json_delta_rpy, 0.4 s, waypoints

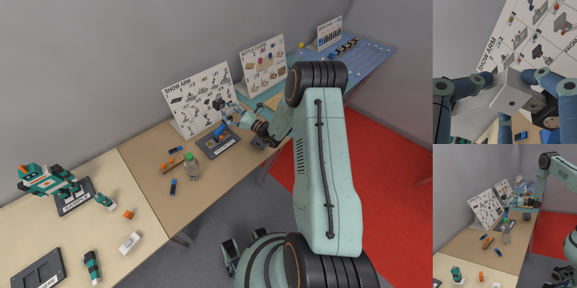R 600 -54 214, 87 50 0, -2 3 -100, 42, tips 0 -24 145, 26 15 146, -28 16 146. Base. Camera 42 188 780, 55 -18 -82, -30 -95 0

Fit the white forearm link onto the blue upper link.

{"arm": {"position": {"x": -0.2, "y": -0.6, "z": -10.7}, "rotation": {"roll": 0.7, "pitch": -0.2, "yaw": -0.2}, "grip": 0.19, "thumb": {"thumb_x": -1.0, "thumb_y": 13.0, "thumb_z": -5.0}, "index": {"index_x": -38.7, "index_y": -10.6, "index_z": -22.0}, "middle": {"middle_x": 39.8, "middle_y": -14.4, "middle_z": -23.0}}, "base": {"forward": 0.0, "left": -0.1, "turn_left": 0.0}}
